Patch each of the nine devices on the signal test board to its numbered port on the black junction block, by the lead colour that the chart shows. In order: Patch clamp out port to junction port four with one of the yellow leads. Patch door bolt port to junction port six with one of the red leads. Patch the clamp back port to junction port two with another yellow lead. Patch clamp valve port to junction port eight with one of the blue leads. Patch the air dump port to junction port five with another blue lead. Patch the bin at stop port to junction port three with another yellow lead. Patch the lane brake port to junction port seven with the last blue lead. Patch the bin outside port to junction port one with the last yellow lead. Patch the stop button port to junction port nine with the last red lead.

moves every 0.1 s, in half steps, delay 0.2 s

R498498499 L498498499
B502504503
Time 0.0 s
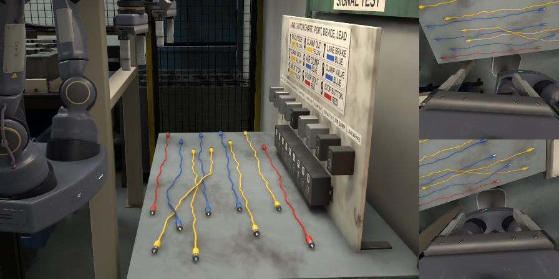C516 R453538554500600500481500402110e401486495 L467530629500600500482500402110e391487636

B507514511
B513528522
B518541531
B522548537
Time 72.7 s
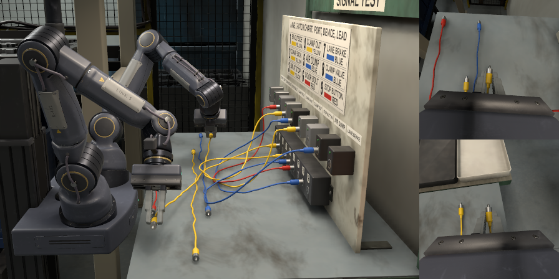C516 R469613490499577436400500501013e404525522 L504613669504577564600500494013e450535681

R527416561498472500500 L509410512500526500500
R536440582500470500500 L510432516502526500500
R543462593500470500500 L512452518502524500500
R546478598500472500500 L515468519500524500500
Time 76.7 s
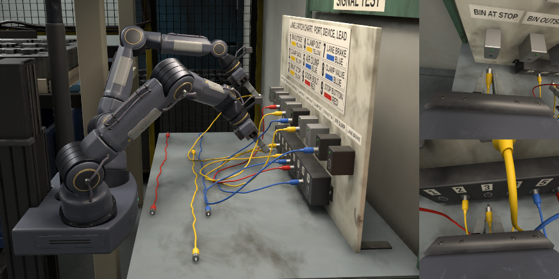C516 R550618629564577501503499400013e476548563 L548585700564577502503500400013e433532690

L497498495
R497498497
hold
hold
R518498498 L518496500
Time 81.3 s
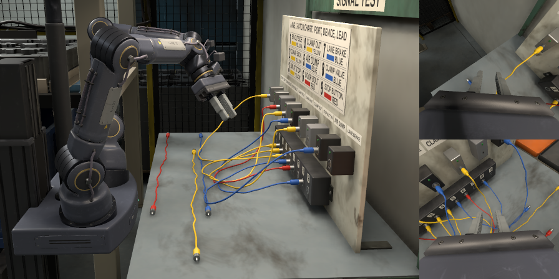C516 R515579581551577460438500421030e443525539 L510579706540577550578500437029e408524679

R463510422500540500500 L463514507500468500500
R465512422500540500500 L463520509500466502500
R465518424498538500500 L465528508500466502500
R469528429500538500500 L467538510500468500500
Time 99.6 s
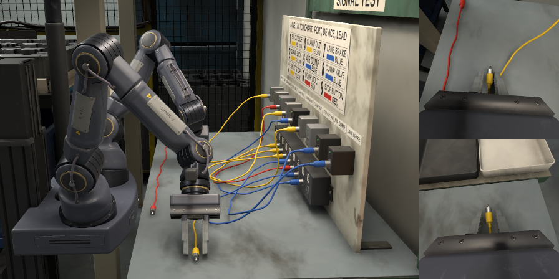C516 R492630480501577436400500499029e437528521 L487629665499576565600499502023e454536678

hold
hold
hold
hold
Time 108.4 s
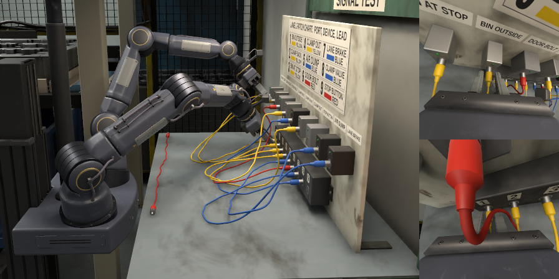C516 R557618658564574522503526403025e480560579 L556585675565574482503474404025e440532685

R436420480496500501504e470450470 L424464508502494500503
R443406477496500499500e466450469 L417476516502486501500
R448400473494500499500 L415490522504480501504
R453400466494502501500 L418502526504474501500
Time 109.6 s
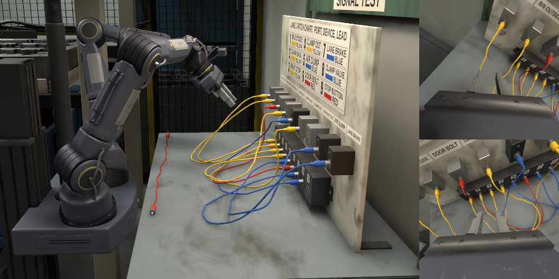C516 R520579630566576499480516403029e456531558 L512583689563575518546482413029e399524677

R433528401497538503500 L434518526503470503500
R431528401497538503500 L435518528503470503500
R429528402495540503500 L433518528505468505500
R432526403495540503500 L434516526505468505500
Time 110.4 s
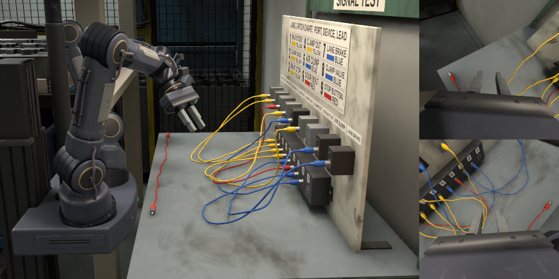C516 R491590588551576461431510428029e437523541 L484591701544576548581489443029e384526666

R432526403497538505500 L439522527501468504500
R432528405497540505500 L441524527501470506500
R435530407497540505500 L444526526501470506500
R439536408497540505500 L449534527501468506500
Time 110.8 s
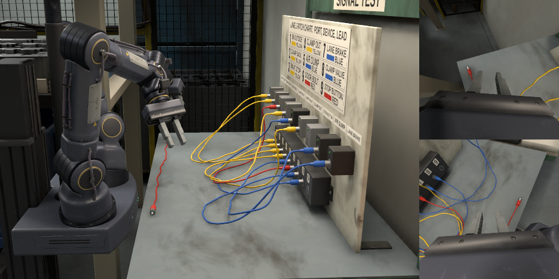C516 R477595567537577447414506449029e428523532 L471596707529577557593493463029e381526661

R447542416497540505500 L457540525501468506500
R459556432499540504500 L468556522501468506500
R474566451499538504500 L482568519501470506500
R486566468499532504500 L492566516501476504500
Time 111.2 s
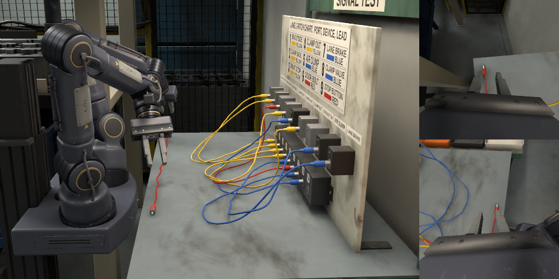C516 R465604548517577438403503476029e420524525 L460604713512577563599497485029e384524659

R496552482499524504500 L499550513501482504500
R498530492500512502500 L499528504500490502500
hold
hold
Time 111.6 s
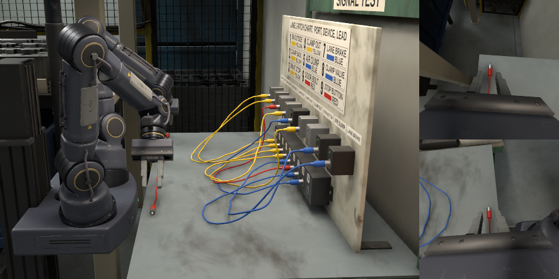C516 R463617542501576435400499498029e427523529 L459616716499577564600500502029e398522668

hold
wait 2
R500500500
R500500502 L499500502
hold
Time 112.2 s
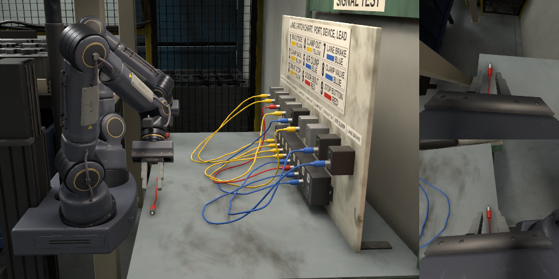C516 R462617542501577436400500498029e428523529 L459617716499577564600500502029e400522670

hold
hold
R501516487500502500500 L501516514
R501534477 L505532528
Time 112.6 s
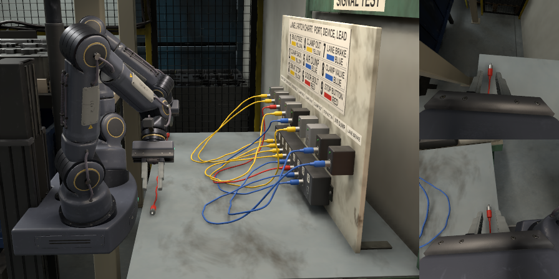C516 R463617543501577436400500498029e428523529 L459617716499577564600500502029e400522670

R501544477 L505542532
R500546484 L504544526
R500540492501500498500 L501540514
R499530496 L499534504
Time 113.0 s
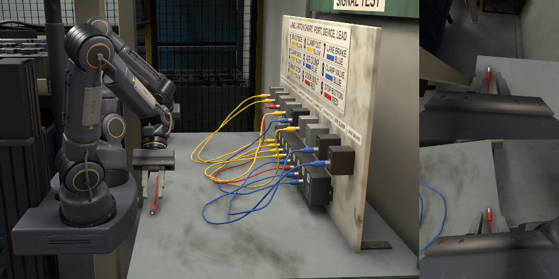C516 R463623539500576435400499499029e432524530 L460623721499577564600500502029e405523675

R498516499 L498518500
hold
hold
R498500500500500500472 L500498498500500500471
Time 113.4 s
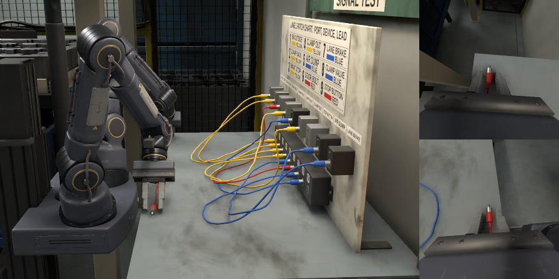C516 R463630538501577436400500499029e437525533 L460630723499577564600500502029e411525681

hold
hold
L498498500
hold
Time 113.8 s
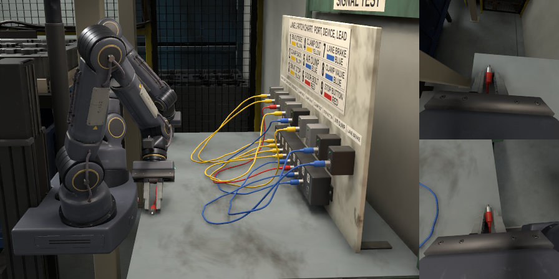C516 R463630538501577436400500499014e437525533 L460630723499577564600500502016e411525681

hold
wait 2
R500472500500494500500 L500470498500508500500
R502440500500486500500 L499438496500514500500
R502412500502476500500 L498412490500520498500
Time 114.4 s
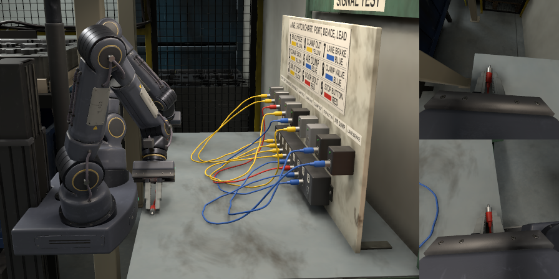C516 R463629538501576436400500498014e437525533 L460629723499577564600501501013e411525681

R511400502500470498500 L504398483500526498500
R527406500499466496500 L517402459500530498500
R547420497501464494500 L529418433500530498500e428512447
R556440495501464494500 L539444415499528496500
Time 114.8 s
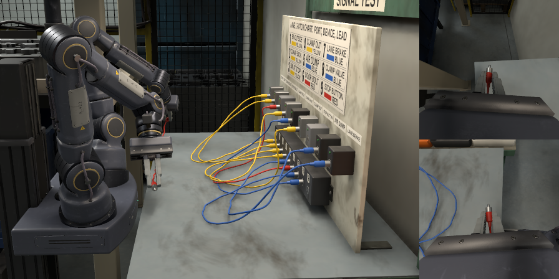C516 R465611539514577438402501479014e419524524 L461610720510577563599499485013e396522665

R560454494502466491500 L547462402499528496500
R561466496502470491500 L550476398499526496500
R557472497502472493500 L548482398497524497500
R557474497502472493500 L549484396497524495500
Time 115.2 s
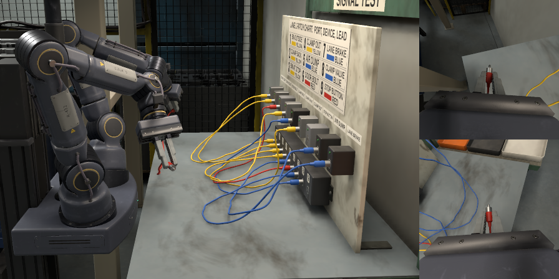C516 R477599538533577445411507456014e407526518 L470599701525576559593497465013e383525658

R554476495504472493500 L549484396497524495500
R554478495505472495500 L548484398497524497500
R555478497505472495500 L548482398495522497500
R555476497506474492500 L550484398495522497500
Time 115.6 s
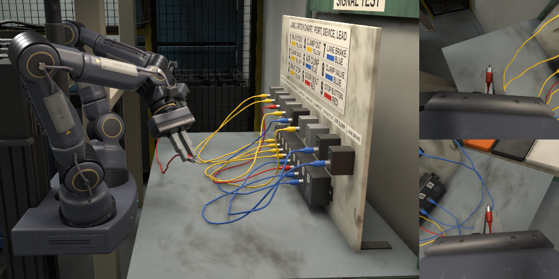C516 R489593537547576455422512438014e403527517 L480595679538576553586493449013e385525663

R556476495506474492500 L549484396497524495500
R556476495505472495500 L549482396497524495500
R555476497505472495500 L548482398495524497500
R555476497507474494500 L550482398495524497500
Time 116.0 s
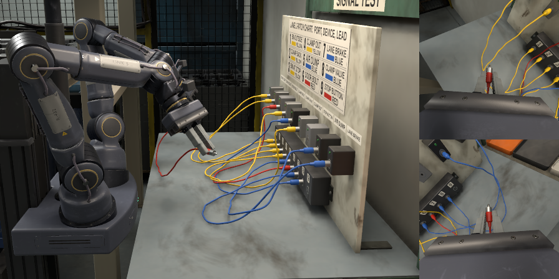C516 R502589536557576469436517425014e401528517 L491591657548576544575489435013e399523673

R554476495507474496500 L548482398495524495500
R554478495505472497500 L548482398497524495500
R552480496507472496500 L545482397497524497500
R553484498507472496500 L547482394495524497500e602528461
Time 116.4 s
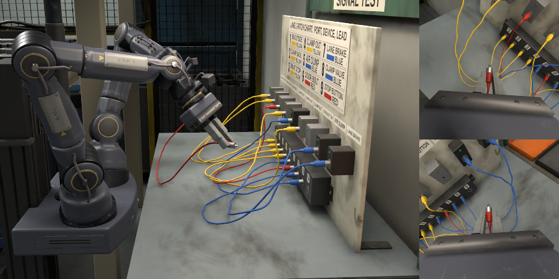C516 R514584535564575485453523415014e403527517 L501587635557576531563485424013e431529686

R551488500507472496500 L547482396495524495500e588526454
R550498502507474496500 L546482401495524495500e572524450
R550510502508474498500 L546480399495524497500e563524444
R547528505510474498500 L547480396495524497500e557524439
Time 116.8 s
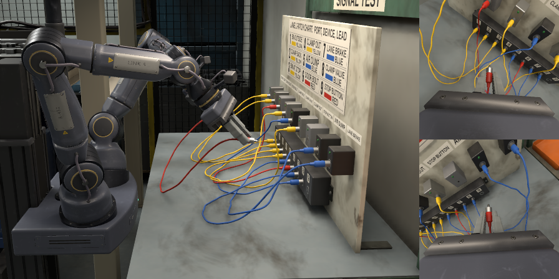C516 R526581535567574503472528408014e409526520 L512583612563575519548482414013e453535678

R542544511510474498500 L547480396495524497500e551524438
R532560513508478498500 L545482397493524496500e547526437
R522570513508484498500 L546486401493524496500e541528439
R514574515508488498500 L548490398493524498500e538532435
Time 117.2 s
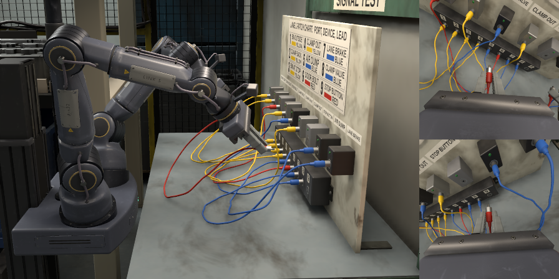C516 R536589536566573520490535407014e420524524 L522580590566575505533478408013e466540665

R512576516506492499500 L550498398491524498500e536534434
R514576515506492499500 L550510400489522496500e532538437
R518574516506492499500 L551520405489522496500e533544439
R534558512504492499500 L558526414489520496500
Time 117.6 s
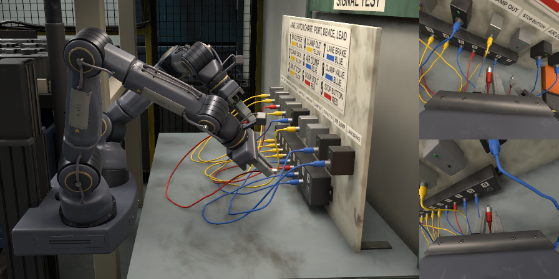C516 R540605539565571529497540408014e431525524 L533579567566574490516473405013e474547650

R546546514502494500500 L567526426489516498500
R549524509 L566516459493510498500
R540506505 L557502488
R523496503500500500500 L533494502
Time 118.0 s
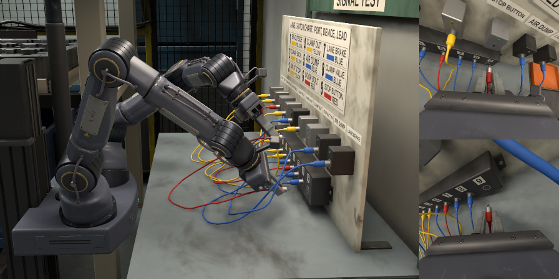C516 R548618541563570534502542409014e445531522 L546585550564573477504467406013e480557636

L511494504
R499496502
hold
hold
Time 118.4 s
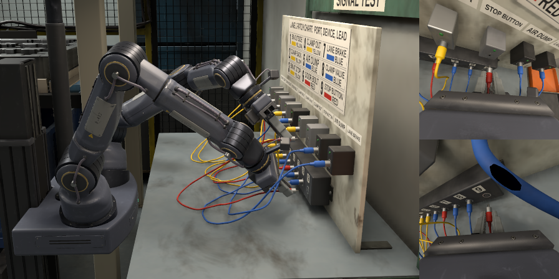C516 R553618541563570534502542409014e451533523 L552585549565572476503466406013e481560632

hold
R497498503 L499498504
L497498505
R497496503
hold
L499496502
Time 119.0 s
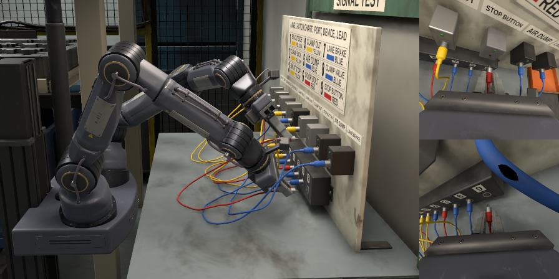C516 R553618541563570534502542409014e450533523 L552585549565572476503466406013e481560633

hold
R509498502 L509498502
R528498504 L525500502
R536498506 L536500504
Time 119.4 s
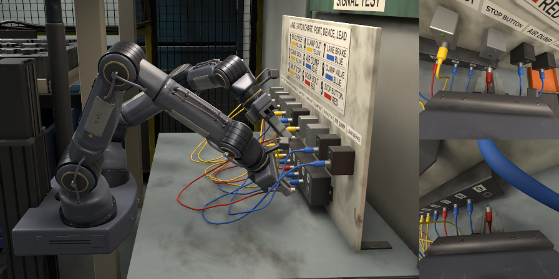C516 R552618542563570534502542409014e450533523 L553585550565572476503466406013e481560633

R534498504 L532498503
R525496502 L523498503
R519498502 L519496504
R523498501 L523496503
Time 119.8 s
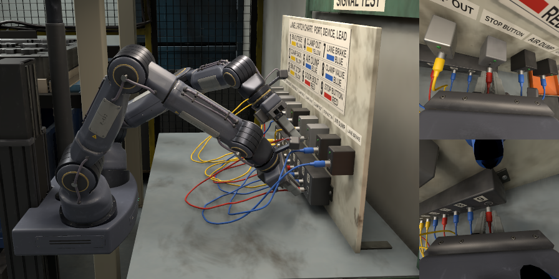C516 R559618542563570534502542409014e455535525 L559585550565572476503466406013e482562629

R523498501 L525498502
R523498501 L523498503
R517498502
R511498502 L511496502
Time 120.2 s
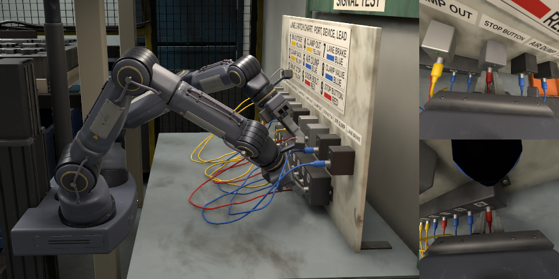C516 R561618542562571535502542409013e458537526 L561585550564573476503467406013e481564626

R500498502 L500496502e505502513
R496498501 L497496503
L497496503
hold
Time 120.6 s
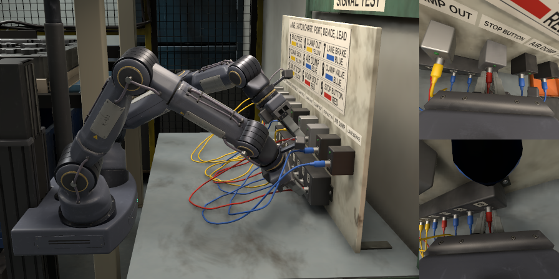C516 R561618542562570534502542409013e458536525 L561585550564573476503467406013e482564626

hold
R499498502500500498512 L499496502500500500511
hold
hold
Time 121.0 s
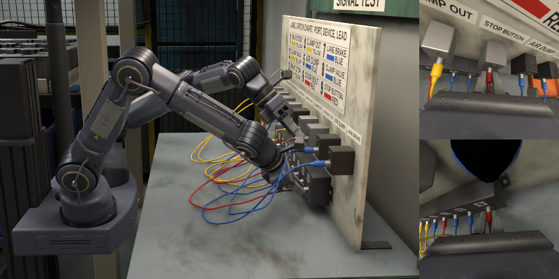C516 R561618542563570534502542409013e457536525 L561585550565572476503466406013e482564628

hold
hold
hold
R488492501 L484492504
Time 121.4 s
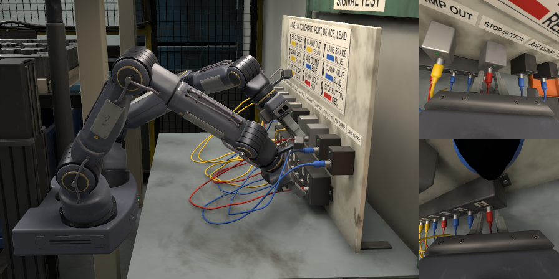C516 R561618542563570534503542409025e457536525 L561585550565573476503466406024e482564627

R469484501 L463478507
R454470499 L440464516
R445454493498500499500 L423454529502500500500
R448442488496500499503 L419454550504500499506
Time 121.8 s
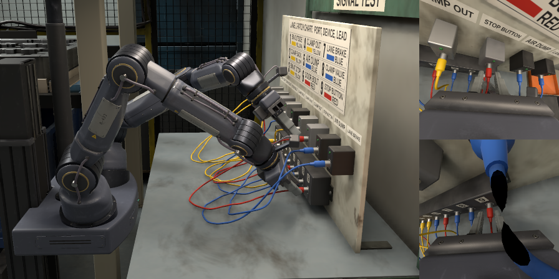C516 R557616542563570534502542409025e454534524 L556582550565572476503466406024e482562630

R453434483496500499500 L429460573508500500500e482458578
R462432480494500499500 L443470590511500502508e481466583
R468428479494500499500 L453476598511500502500e475468584
R470426478492500500503 L457478603511500502504e469470586
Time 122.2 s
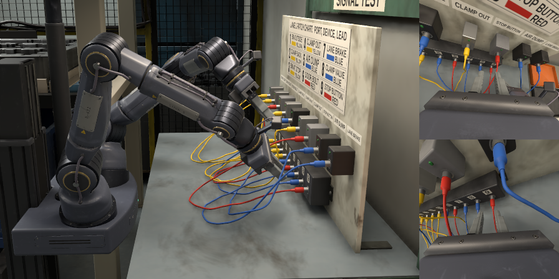C516 R547603539564570532503540408025e441528524 L541573562566572479502470405024e478551644

R470424476492500500500 L459480604513500501500e465472585
R469428481492500500500 L461482604513500501500e459474578
R465428484490500500500 L462480606513500503500e451476578
R459430493485500499503 L461480604513500503503e446478575
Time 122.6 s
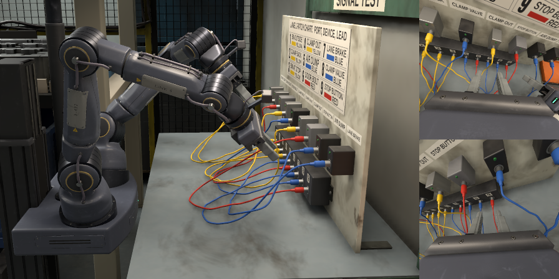C516 R541588533564571528503535406029e429525524 L532569584566574485502478402034e471545663

R457430500484500500500 L461480604513500501500e439478572
R451438510482500500503 L461480604513500501500e432480568
R447446519480500501500 L461482604513500501500e424482561
R443450528477500499503 L461480604513500501500e415484557
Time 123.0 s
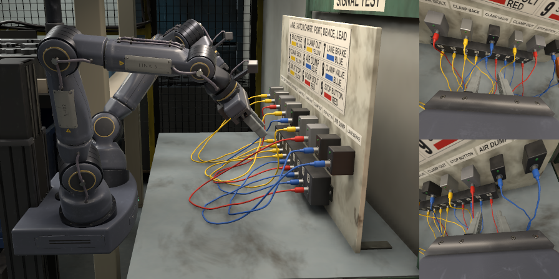C516 R532573532564574520503524403035e417524522 L524565606565575492502487401037e458539679

R442454532475500498500 L462480606513500501500e407484551
R447462529477500499500 L465482593511498502503e417488540
R459472524482500500500 L472486572509498502500e437496529
R473482515488500501500 L483490547506500501500
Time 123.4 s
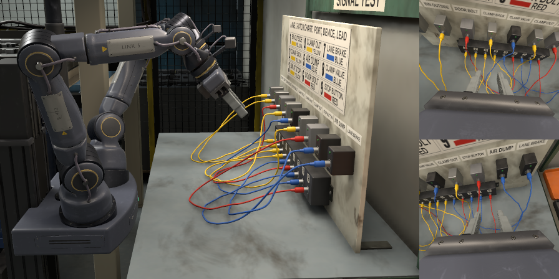C516 R520563538565576507503507400038e406526519 L515561628565576499502496400037e440535692

R487492507 L491494521
R496496501498500500503 L497498505
hold
hold
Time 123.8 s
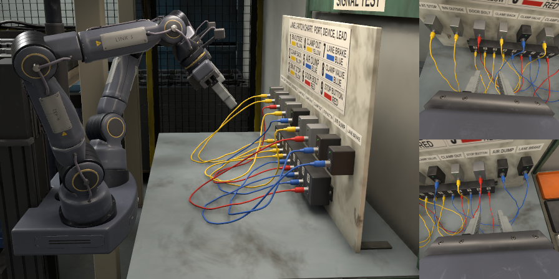C516 R515560541565576502503500400038e403527517 L512560636565576501503500400040e430535697

R498500500
hold
hold
hold
hold
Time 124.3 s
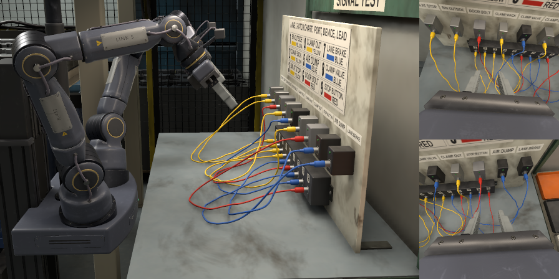C516 R515560541565576501503500400041e403527517 L513560636565576502503500400040e430535697

hold
hold
L498500499
hold
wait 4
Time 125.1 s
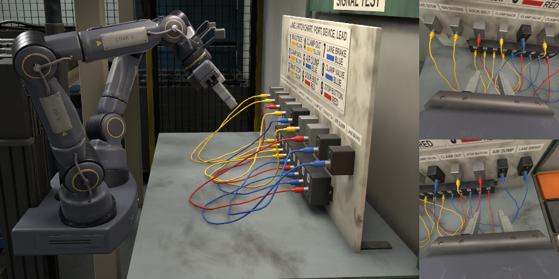C516 R515560541565576501503500400041e403527517 L513560636565576502503500400040e431535696

hold
hold
hold
hold
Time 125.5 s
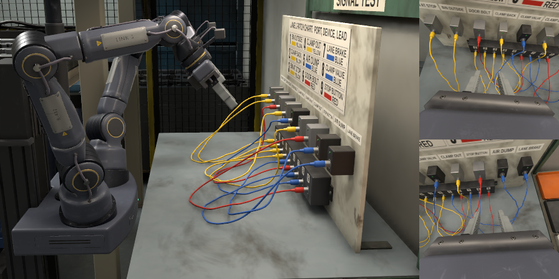C516 R515560541565576501503500400041e403527517 L513560636565576502503500400040e431535696

hold
hold
hold
hold
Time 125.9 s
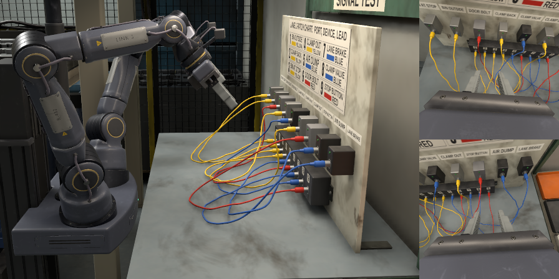C516 R515560541565576501503500400041e403527517 L513560636565576502503500400040e431535696

done
